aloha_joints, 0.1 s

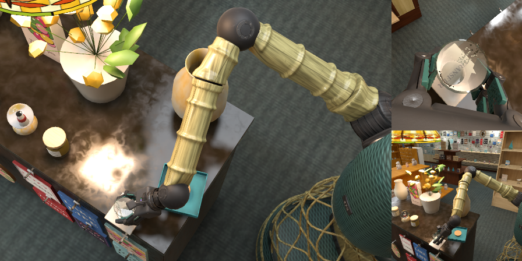R joints 122 29 45 107 66 55 98, 859 -137 48, 62 -13 -78, -20 -98 0, 60. Torso joints 655. Camera 827 274 1541, -15 -39 -91, -98 21 7
[2.130, 0.505, 0.794, 1.860, 1.144, 0.955, 1.718, 0.53, 0.655]

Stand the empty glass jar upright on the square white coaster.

[2.129, 0.504, 0.794, 1.860, 1.144, 0.954, 1.718, 0.45, 0.654]
